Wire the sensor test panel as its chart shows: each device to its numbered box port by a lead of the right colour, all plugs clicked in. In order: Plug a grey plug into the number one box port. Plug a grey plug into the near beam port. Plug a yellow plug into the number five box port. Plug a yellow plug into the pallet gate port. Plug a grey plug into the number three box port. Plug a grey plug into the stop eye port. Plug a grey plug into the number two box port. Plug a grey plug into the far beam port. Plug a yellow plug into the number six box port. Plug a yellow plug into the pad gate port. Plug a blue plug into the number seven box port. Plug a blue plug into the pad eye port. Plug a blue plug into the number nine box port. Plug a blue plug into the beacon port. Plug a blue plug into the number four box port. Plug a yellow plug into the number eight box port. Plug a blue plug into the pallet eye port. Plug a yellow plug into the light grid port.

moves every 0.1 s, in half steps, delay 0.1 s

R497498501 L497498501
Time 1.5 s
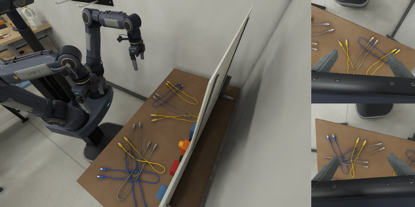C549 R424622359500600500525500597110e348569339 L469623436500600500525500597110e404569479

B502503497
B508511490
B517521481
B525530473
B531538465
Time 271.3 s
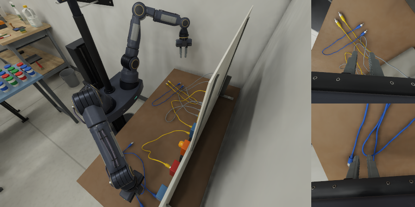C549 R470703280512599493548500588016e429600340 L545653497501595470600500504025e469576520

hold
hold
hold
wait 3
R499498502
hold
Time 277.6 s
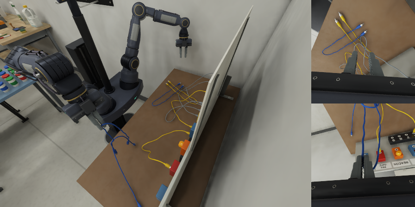C549 R449609316531591474565500576003e366571372 L545653497501595470600500504025e469576520

R498510499
R496442500
R497444503
R499480502
hold
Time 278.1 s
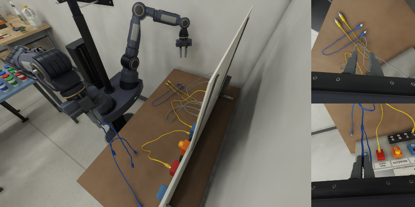C549 R449604315531591474565500576003e367571373 L545653497501595470600500504025e469576520

hold
hold
hold
hold
hold
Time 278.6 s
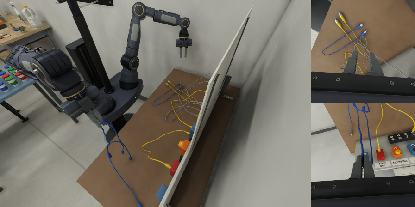C549 R449604315531591474565500576003e367571373 L545653497501595470600500504025e469576520

hold
hold
hold
R497472501
R497450501500502500500
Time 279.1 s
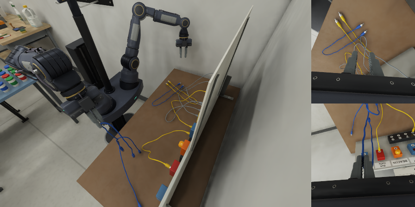C549 R449602315531591474565500576003e368571373 L545653497501595470600500504025e469577520

R499450502
R499464502
R497480501
hold
hold
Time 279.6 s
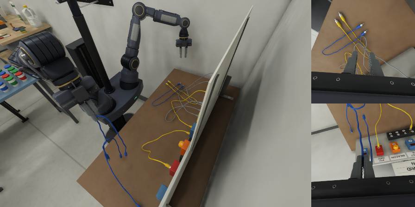C549 R449594316531591474566500575003e371570373 L545653497501595470600500504025e469576520

hold
hold
hold
R496500500
hold
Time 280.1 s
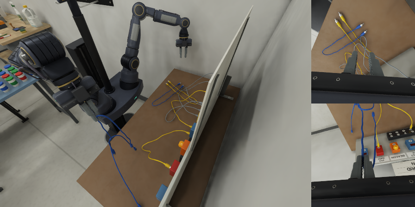C549 R449594316531591474566500575003e371570373 L545653497501595470600500504025e469576520

hold
hold
hold
hold
hold
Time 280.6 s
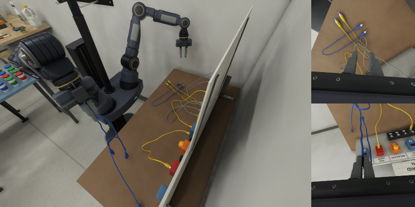C549 R449595316531591474566500575003e371570373 L545653497501595470600500504025e469576520

hold
R497498501
R497510501
R497544501
R497574501499500497500
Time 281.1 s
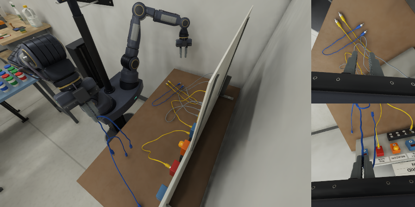C549 R449599316530592474566500575003e369570373 L545653497501595470600500504025e469576520

R497586501
R497566501
R497496501
R497454501
R499502502
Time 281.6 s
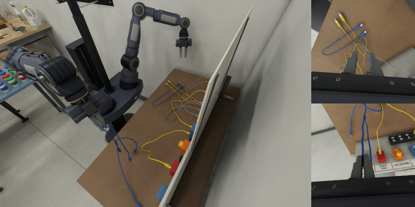C549 R449607316532591473566500575003e366571373 L545653497501595470600500504025e469576520

R499540502
R496496498
R496456500
R499502502
R499540502
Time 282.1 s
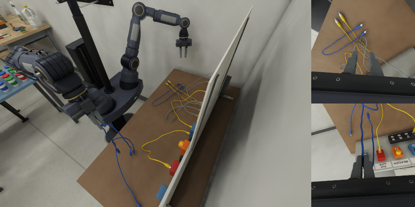C549 R449609316531591473566500575003e366571373 L545653497501595470600500504025e469576520

R497496501
R496444500
R497454501
hold
hold
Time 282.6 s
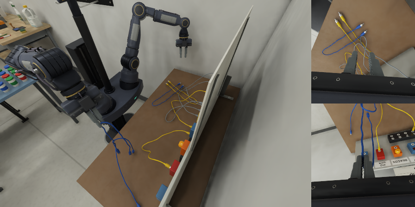C549 R449604316531591473566500575003e367571373 L545653497501595470600500504025e469576520

hold
R497498501
hold
hold
hold
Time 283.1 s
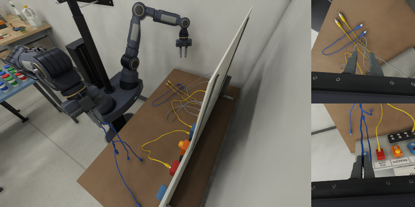C549 R449604316531591473566500575003e367571373 L545653497501595470600500504025e469576520

hold
R497474501499498502500
R497450501
R497450501
R497464501
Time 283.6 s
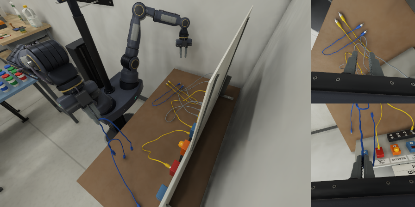C549 R449597316531591473565500576003e370570373 L545653497501595470600500504025e469576520

R498482499
R498494499
hold
hold
hold
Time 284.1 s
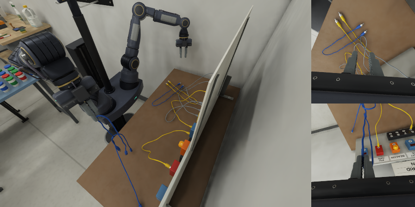C549 R449594316531591473565501576003e371570373 L545653497501595470600500504025e469576520

hold
hold
hold
hold
R497538501502500501500
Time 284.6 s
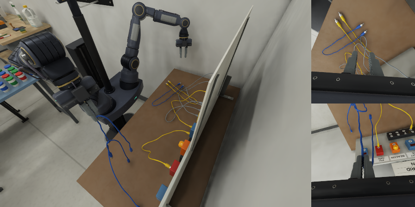C549 R449595316531591473565500576003e371570373 L545653497501595470600500504025e469576520

R494576500
R481588483
R469576470501502498500e471510497
R477510477
R493454497
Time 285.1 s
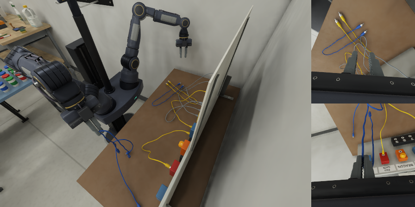C549 R445609311531591474566499575003e365571373 L545652496501595470600500504025e469577520

R514488519
R529542536
R533510542
R531456541
R518488525
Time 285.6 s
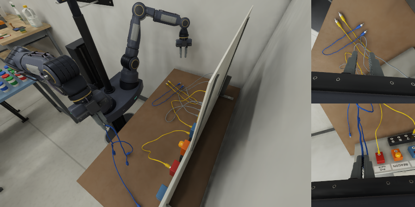C549 R453606320531591474566500576003e367571372 L545653497501595470600500504025e469576520

R502542505
R482510482
R469450470
R476450479
R490482494
